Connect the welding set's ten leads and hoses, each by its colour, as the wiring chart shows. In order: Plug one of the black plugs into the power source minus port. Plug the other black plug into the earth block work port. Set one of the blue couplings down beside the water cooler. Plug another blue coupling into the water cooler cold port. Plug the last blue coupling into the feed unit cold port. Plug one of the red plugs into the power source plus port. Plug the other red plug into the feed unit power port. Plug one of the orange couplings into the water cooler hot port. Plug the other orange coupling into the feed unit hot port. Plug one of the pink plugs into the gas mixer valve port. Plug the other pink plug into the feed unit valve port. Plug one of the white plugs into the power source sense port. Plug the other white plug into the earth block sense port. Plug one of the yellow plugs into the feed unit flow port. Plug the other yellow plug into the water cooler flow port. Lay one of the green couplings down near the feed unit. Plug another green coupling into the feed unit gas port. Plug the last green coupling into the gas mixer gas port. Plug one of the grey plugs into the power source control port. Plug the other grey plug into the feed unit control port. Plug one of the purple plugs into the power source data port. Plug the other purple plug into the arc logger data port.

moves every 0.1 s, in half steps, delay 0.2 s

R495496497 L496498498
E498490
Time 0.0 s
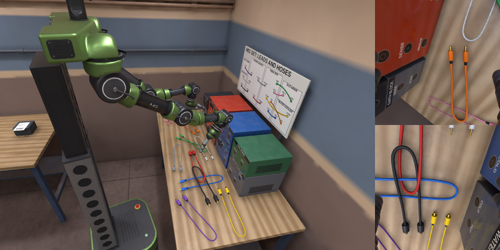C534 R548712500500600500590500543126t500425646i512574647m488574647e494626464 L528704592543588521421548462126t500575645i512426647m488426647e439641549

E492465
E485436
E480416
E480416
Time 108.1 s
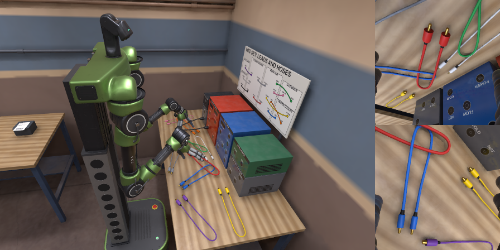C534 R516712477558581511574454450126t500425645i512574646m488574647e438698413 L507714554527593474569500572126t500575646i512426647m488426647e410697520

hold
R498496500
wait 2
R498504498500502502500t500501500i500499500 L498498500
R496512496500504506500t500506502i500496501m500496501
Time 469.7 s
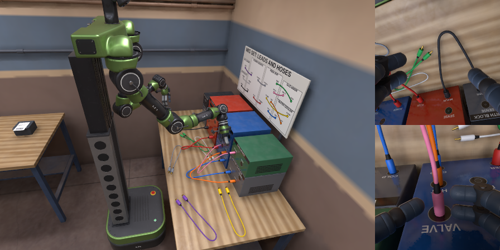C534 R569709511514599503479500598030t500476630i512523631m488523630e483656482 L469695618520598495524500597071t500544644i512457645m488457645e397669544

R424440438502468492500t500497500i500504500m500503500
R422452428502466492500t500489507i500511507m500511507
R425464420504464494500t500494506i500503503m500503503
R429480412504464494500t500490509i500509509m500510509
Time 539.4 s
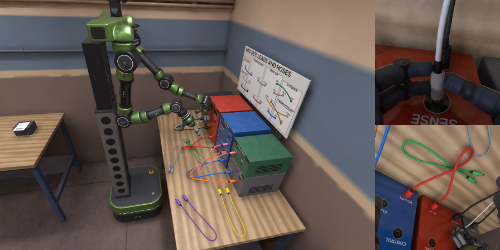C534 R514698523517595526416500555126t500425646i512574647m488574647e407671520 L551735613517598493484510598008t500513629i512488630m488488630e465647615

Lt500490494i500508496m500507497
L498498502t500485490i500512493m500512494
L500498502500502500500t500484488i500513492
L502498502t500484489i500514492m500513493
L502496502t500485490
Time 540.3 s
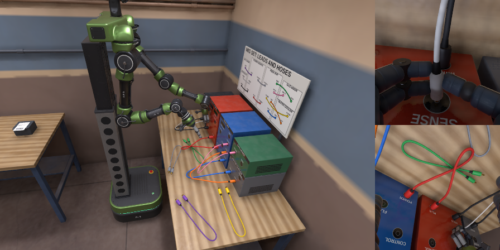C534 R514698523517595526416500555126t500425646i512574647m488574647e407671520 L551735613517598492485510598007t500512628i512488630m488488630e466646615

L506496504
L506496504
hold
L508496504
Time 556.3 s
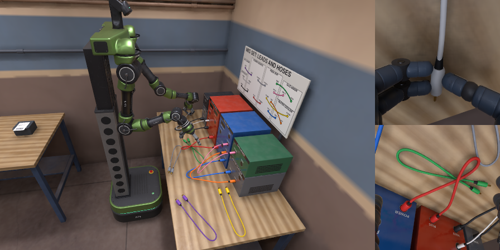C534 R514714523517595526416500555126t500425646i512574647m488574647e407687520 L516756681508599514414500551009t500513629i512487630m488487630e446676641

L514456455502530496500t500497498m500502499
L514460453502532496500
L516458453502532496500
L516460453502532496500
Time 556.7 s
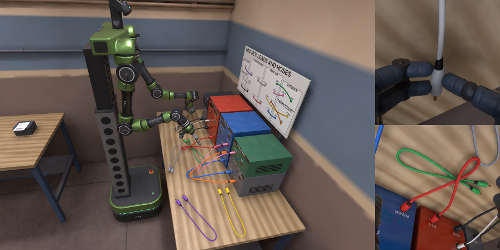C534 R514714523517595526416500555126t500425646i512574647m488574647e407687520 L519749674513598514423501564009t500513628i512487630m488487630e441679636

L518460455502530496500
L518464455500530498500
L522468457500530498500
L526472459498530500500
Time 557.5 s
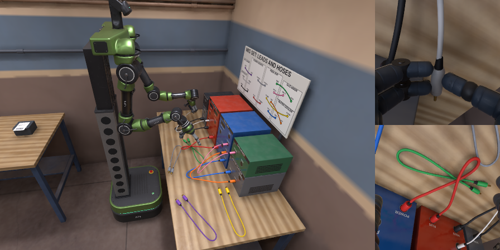C534 R514714523517595526416500555126t500425646i512574647m488574647e407687520 L526738660519598509450502586009t500513628i512487630m488487630e439680632

L538488466494530504500
L539488468494530504500
L537490470496528504500
L531492475496526502500
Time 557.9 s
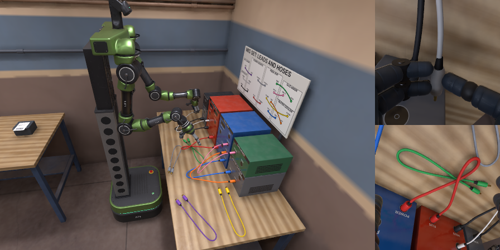C534 R514714523517595526416500555126t500425646i512574647m488574647e407687520 L533736655518598503465504594009t500513628i512487630m488487630e443679631

L523492481498520502500
L515494485498514502500
hold
hold
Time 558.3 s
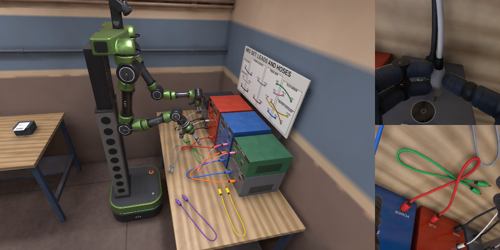C534 R514714523517595526416500555126t500425646i512574647m488574647e407687520 L537735651516599499478505597009t500513628i512487630m488487630e446677630

hold
hold
L504498500500500498500
L508498498
L514496497
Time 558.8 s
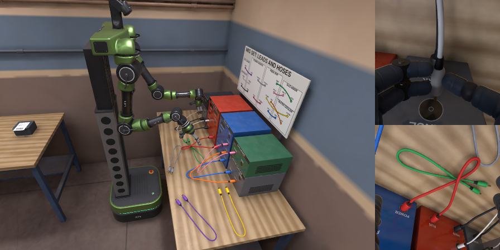C534 R514714523517595526416500555126t500425646i512574647m488574647e407687520 L538735650516599498480505598009t500513628i512487630m488487630e447677630

L514496495500502498500
L510498498
hold
hold
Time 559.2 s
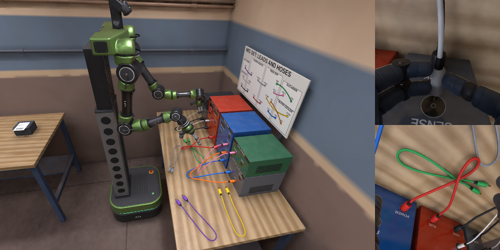C534 R514714523517595526416500555126t500425646i512574647m488574647e407687520 L541735650517599498481506598009t500513628i512487630m488487630e449676630

hold
L500496502
L500494502
hold
L498494500
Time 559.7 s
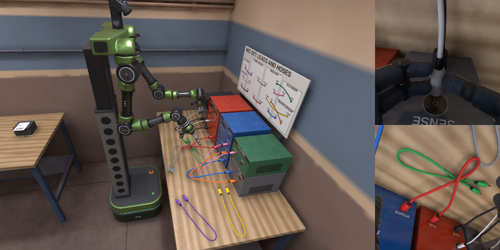C534 R514714523517595526416500555126t500425646i512574647m488574647e407687520 L541734650517599498481506598009t500513628i512487630m488487630e449675630

L498496500
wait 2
Lt500496498
L500498502i500503499
hold
L500498502
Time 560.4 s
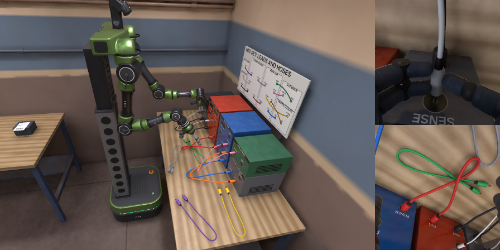C534 R514714523517595526416500555126t500425646i512574647m488574647e407687520 L542734650517599498481506598009t500513628i512487630m488487630e449675630

L500498502i500504498
L502498502
hold
hold
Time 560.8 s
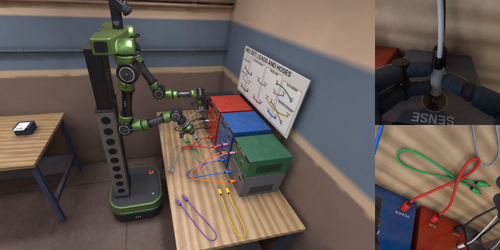C534 R514714523517595526416500555126t500425646i512574647m488574647e407687520 L542734650517599498481506598009t500513628i512487630m488487630e449675630

L502500500
hold
L502498500
L502498502
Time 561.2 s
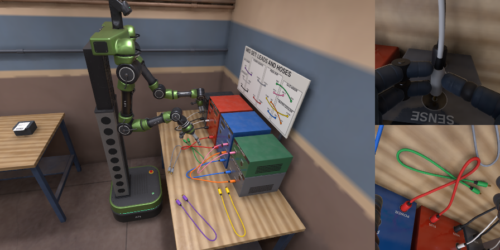C534 R514714523517595526416500555126t500425646i512574647m488574647e407687520 L543734650517599498481506598009t500513628i512487630m488487630e450675630

L504498502
L504498502
L504498502
L506498502t500495497m500503499
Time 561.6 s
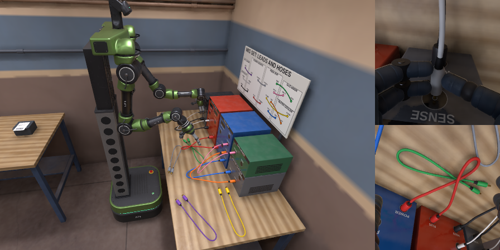C534 R514714523517595526416500555126t500425646i512574647m488574647e407687520 L543734650517599498481506598009t500513628i512487630m488487630e451674630

L506498502i500505498
L506498502t500494497m500504499
L498498500
Lt500495497
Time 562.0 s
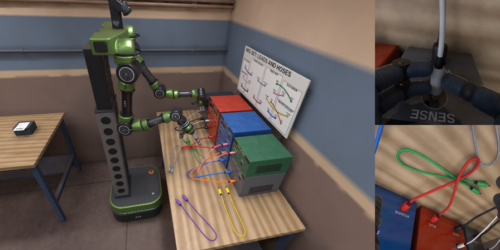C534 R514714523517595526416500555126t500425646i512574647m488574647e407687520 L544734651517599498481506598008t500512628i512487630m488487630e451674630

Li500506497
hold
hold
hold
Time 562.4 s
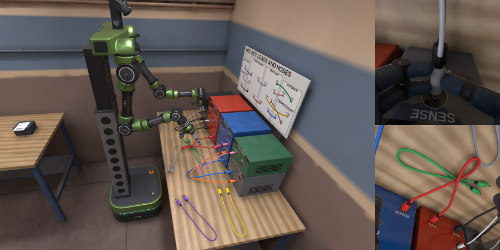C534 R514714523517595526416500555126t500425646i512574647m488574647e407687520 L544734650517598498481506598007t500512628i512487630m488488630e451674630

Lt500497499i500504498m500503499
L500498500500500502500t500496498
L500498498i500505497
L500496498500498504500
hold
L502498500
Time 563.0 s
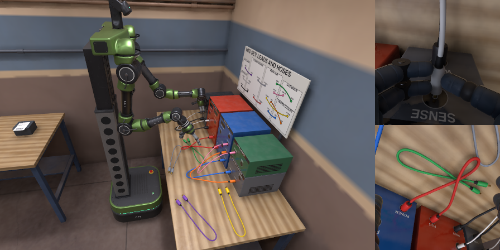C534 R514714523517595526416500555126t500425646i512574647m488574647e407687520 L544734650516599498481505598008t500512628i512487630m488488630e452674630

L502498500500500502500
L504498502t500495497i500506497m500504498
Lt500494497
L506500502t500494496i500507496
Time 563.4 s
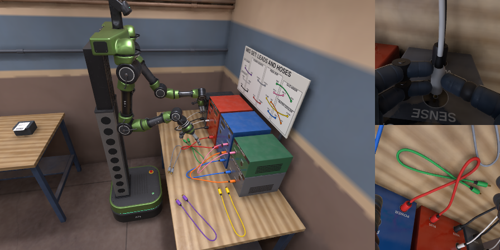C534 R514714523517595526416500555126t500425646i512574647m488574647e407687520 L544734650515599498480505598008t500512628i512487630m488488630e453673630

Lm500505498
L508498502
L506498502
L506498502
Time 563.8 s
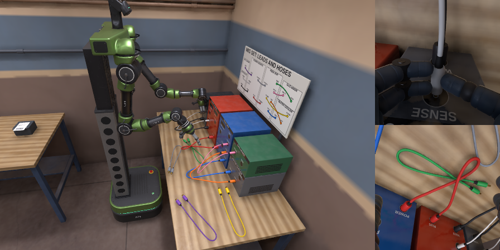C534 R514714523517595526416500555126t500425646i512574647m488574647e407687520 L544734650514599498480505598007t500512627i512487630m488488630e454672630

hold
L506498502
L506498502
L506498502
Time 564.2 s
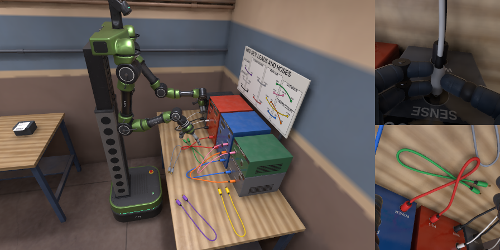C534 R514714523517595526416500555126t500425646i512574647m488574647e407687520 L545734650514599498480505598007t500512627i512488630m488488630e454672630

L498500500
hold
hold
L498500500
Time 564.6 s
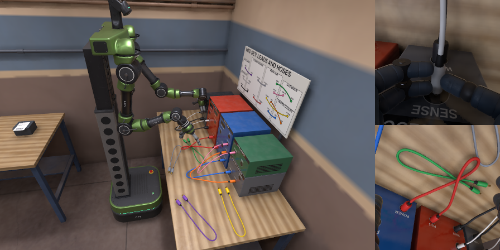C534 R514714523517595526416500555126t500425646i512574647m488574647e407687520 L545734650515599498480505598006t500511627i512488630m488488630e454672630

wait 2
L498498500t500496499i500505498m500504498
Lt500499500i500501500m500501500
Lt500501500i500499500m500499500
Lt500502500i500498500m500497500
Lt500503500i500497500m500496500
Lt500504500i500496500m500496500
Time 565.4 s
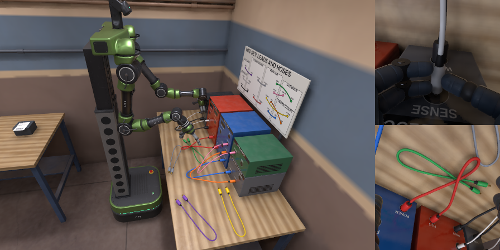C534 R514714523517595526416500555126t500425646i512574647m488574647e407687520 L545734651514599498480505598009t500513627i512487630m488487630e454672630

hold
Lm500497500
L496498500t500502501
L496500500500500498500t500502501i500499500
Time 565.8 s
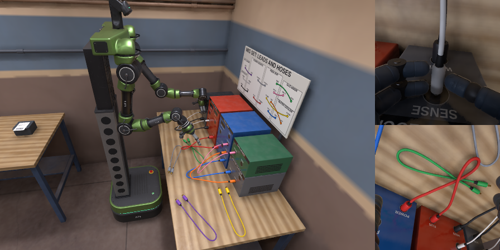C534 R514714523517595526416500555126t500425646i512574647m488574647e407687520 L545734650514599498480505598017t500517627i512483630m488483630e454672630

L494502500t500502502
L494504498500500496500t500502501
L492506498i500499500
hold
hold
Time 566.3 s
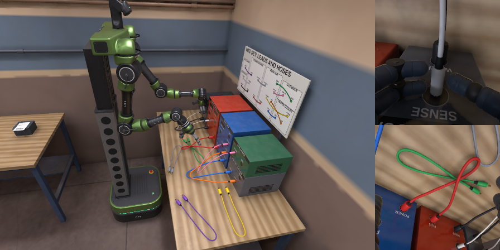C534 R514714523517595526416500555126t500425646i512574647m488574647e407687520 L544734650516599498480505598020t500519629i512482630m488482630e453673630

hold
Li500501500m500501500
Lt500496500i500505500m500505500
hold
Lt500496500i500505500m500505500
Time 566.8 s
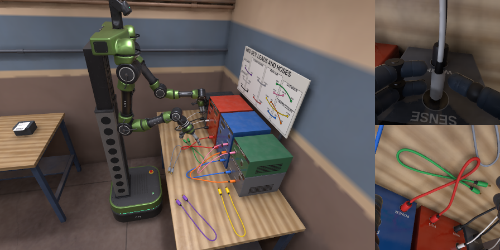C534 R514714523517595526416500555126t500425646i512574647m488574647e407687520 L544735650516599498480505598020t500519629i512482630m488482630e452673630

Lt500496500i500505500m500505500
Lt500496500i500505500m500505500
Lt500501500i500505500m500499500
Lt500497498i500502499m500503498
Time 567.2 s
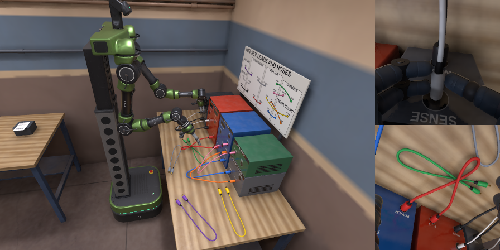C534 R514714523517595526416500555126t500425646i512574647m488574647e407687520 L544735650516599498480505598011t500515629i512487631m488487631e452673630

Lt500490493i500506495m500508495
Lt500483489i500510493m500513493
Lt500484489i500511493m500513493
hold
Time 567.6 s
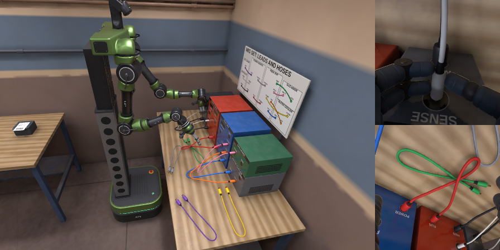C534 R514714523517595526416500555126t500425646i512574647m488574647e407687520 L544735650516599498480505598008t500514628i512489630m488488630e452673630

Lt500486491i500512494m500513493
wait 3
L500498502
L502498502500500502500
hold
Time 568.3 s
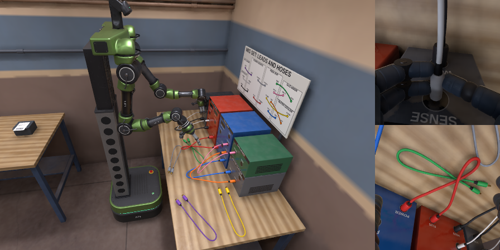C534 R514714523517595526416500555126t500425646i512574647m488574647e407687520 L544735650516599498480505598007t500512627i512489630m488488630e452673630

L504496502
L506496502500500502500
hold
L508496502
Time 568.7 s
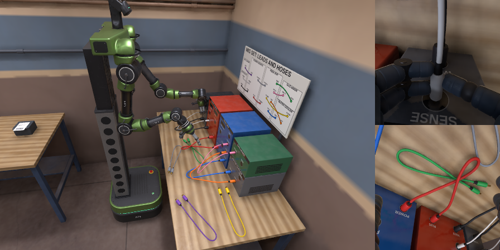C534 R514714523517595526416500555126t500425646i512574647m488574647e407687520 L544735650515599498481505598007t500512627i512489630m488488630e453673630

hold
L510496504
L510496504
L510496504
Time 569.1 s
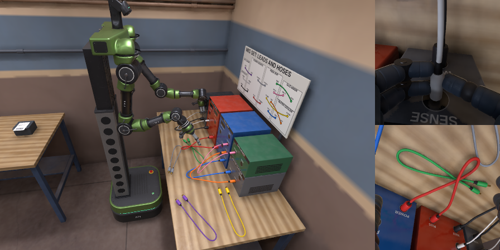C534 R514714523517595526416500555126t500425646i512574647m488574647e407687520 L544735650514599498481505598007t500512627i512489630m488488630e454672630

L512496503
hold
L514496503
L514496503t500487492i500512492m500514492
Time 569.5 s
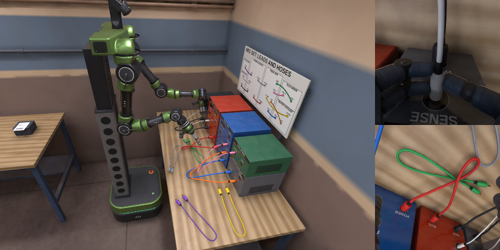C534 R514714523517595526416500555126t500425646i512574647m488574647e407687520 L545735650514599498481505598007t500512627i512489630m488488630e454672630

L514496503
L514496503
L512496503
L512496503
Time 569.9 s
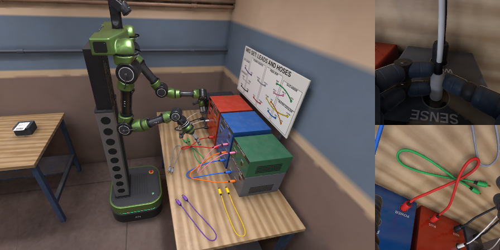C534 R514714523517595526416500555126t500425646i512574647m488574647e407687520 L545735651514599498481505598007t500512627i512489629m488488630e455671631

hold
hold
L512496503
hold
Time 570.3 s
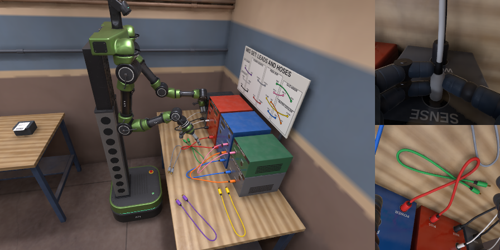C534 R514714523517595526416500555126t500425646i512574647m488574647e407687520 L546735651514599498481505598007t500512627i512489629m488488630e456671631

hold
L510496504
L508496502
L506496502
L504496502
L502494500
L500494500
L498496500
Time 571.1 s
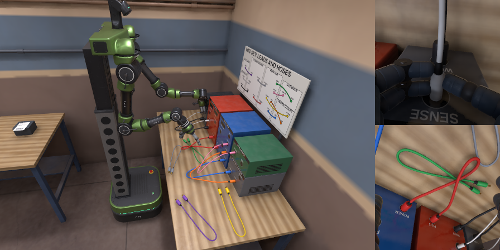C534 R514714523517595526416500555126t500425646i512574647m488574647e407687520 L545735651514599498481505598007t500512627i512489629m488488630e455671631

L496496500
hold
hold
hold
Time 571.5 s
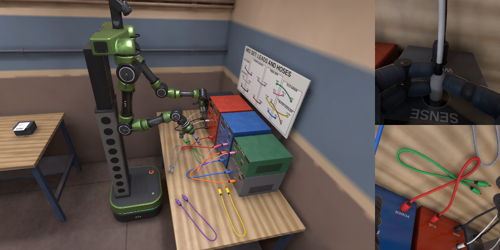C534 R514714523517595526416500555126t500425646i512574647m488574647e407687520 L545735651514599498481505598007t500512627i512489629m488488630e454672631

Lt500487493i500512493
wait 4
L496496500
hold
hold
hold
L494496500
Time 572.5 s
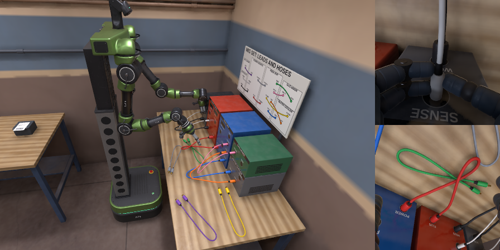C534 R514714523517595526416500555126t500425646i512574647m488574647e407687520 L545735651514599498481505598007t500513628i512489629m488488630e454672630

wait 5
L494498498
hold
hold
L496498500
hold
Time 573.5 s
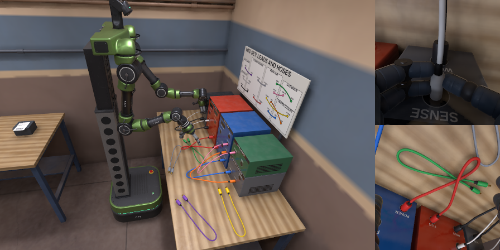C534 R514714523517595526416500555126t500425646i512574647m488574647e407687520 L545735651514599498481505598007t500513628i512489629m488488630e454672630

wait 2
Lt500492496i500508496m500509495
Lt500499499i500502499m500502499
Lt500501500i500499500m500499500
Lt500502500i500498500m500498500
Lt500503500i500496500m500497500
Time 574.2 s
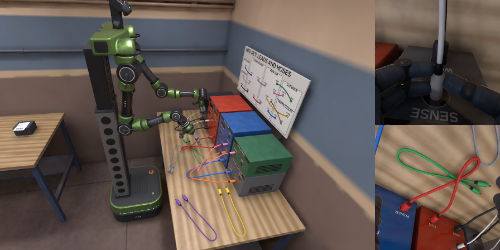C534 R514714523517595526416500555126t500425646i512574647m488574647e407687520 L545735651514599498481505598009t500514628i512489630m488488631e454672630

L498498500t500504499i500496499m500496499
hold
Lt500502500i500497500m500497500
Lt500501501i500497501
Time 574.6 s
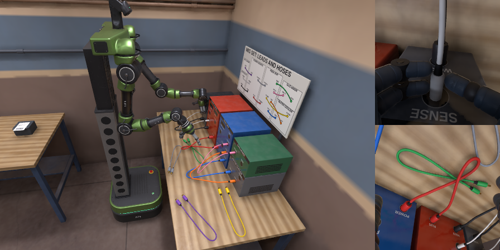C534 R514714523517595526416500555126t500425646i512574647m488574647e407687520 L545735651514599498480505598016t500517628i512485630m488484630e454672631

hold
Lt500501501
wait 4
L498500500
L500500500
hold
hold
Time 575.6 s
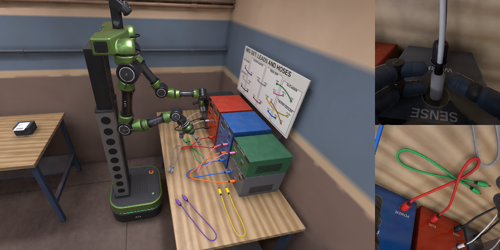C534 R514714523517595526416500555126t500425646i512574647m488574647e407687520 L545735651514599498480505598020t500519629i512482630m488482630e454672630

hold
R498496506500498500500t500502500i500499500m500499500 L492490498m500499500
R499494514500496500500t500505502i500496502m500496501 L486478499500500498500t500502500i500498500m500498500
R502488532498492500500t500503500i500497500m500497500 L476460497500500496500
R504482548498486502500t500507499i500491499m500492499 L466444498500502494500t500504500i500495500m500496500
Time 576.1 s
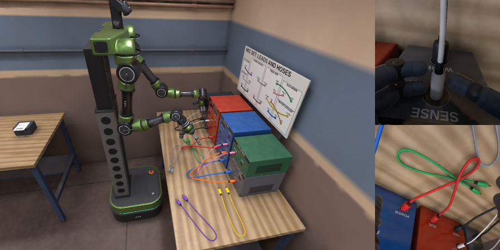C534 R514714523517595526416500554126t500426646i512573647m488573647e407687520 L545734650514599498480505598021t500519629i512482630m488482630e454672630

R507474562496482502500t500505501i500498501m500499501 L448432498502508492500
R507470574496478502500t500511503i500492502m500492502 L432426499504516492500t500504500i500496500m500496500
R506470580496478502500t500503499i500496499m500496499 L418426500506522492500t500505500i500496500m500495500
R506470582496476502500t500507498i500491498m500492498 L410428500506526492500i500496500
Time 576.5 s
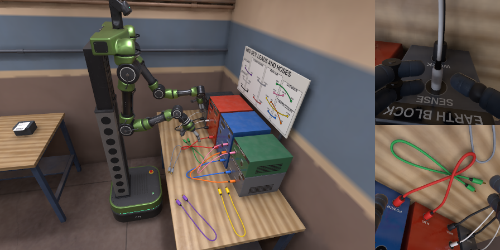C534 R515711531514596525412500548118t500433647i512568647m488568648e411687519 L540725650518598498483505598028t500523629i512478630m488478630e445678630

R506470584496476502500t500505497i500493498m500494498 L406430500506526494500t500506500i500494500m500494500
R508468586496476502500t500509499i500490499m500491499 L404434501506528494500t500504500i500496500m500496500
R506468586496476502500t500511500i500488500m500489500 L402438499506530494500t500506501i500494501m500494501
R506468586496476502500t500512500i500488500m500488500 L400444499504532494500t500504500i500496500m500496500
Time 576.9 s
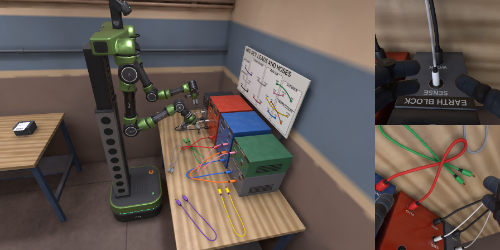C534 R516706544510596524407500536101t500441646i512558647m488559647e419688519 L526714650522598498497503600039t500529629i512473630m488473631e429684629

R506468586496476502500t500512497i500488495m500488498 L396448497502534494500t500506504i500494504m500494504
R508468584496476502500t500511492i500488490m500488493 L396452493500534496500t500503503i500497503m500496503
R506470578496478502500t500512488i500492492m500488488 L400458493500532496500t500505506i500495506m500495506
R505474568496480500500t500505493i500495493m500495493 L412464492500528496500t500503505i500496505m500496505
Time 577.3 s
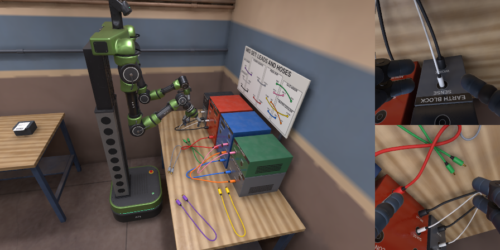C534 R517701558506597523403500523072t500455644i512543644m488545646e428688522 L510705649525597496514501599051t500535631i512467632m488467633e413687629

R504480552498484500500t500505493i500496493m500496493 L432474493500522498500t500503504
R502486536498490500500t500502500i500498499m500499500 L452482494500516498500
R501490520t500508498i500495500m500494499 L472488497
Rt500502500i500499500m500499500
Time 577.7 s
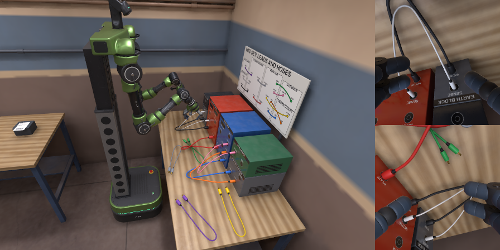C534 R518698568503598521401500513054t500464634i512534634m488536636e434687525 L497700648526596492529500596060t500539637i512462638m488462638e402688628

Rt500506497i500495497m500495498
Rt500508496i500493496m500493497
Rt500498497i500501497m500500496
Rt500498499i500501499m500501499
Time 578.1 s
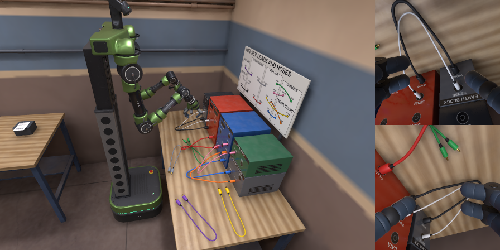C534 R519697570502598520401500512045t500469633i512531634m488532635e435687526 L495699648526596491532500595060t500539637i512462638m488462638e400688628

Rt500493500i500505500m500505499
B500497500
Rm500502499 B500491500
Rt500499500 B500484500
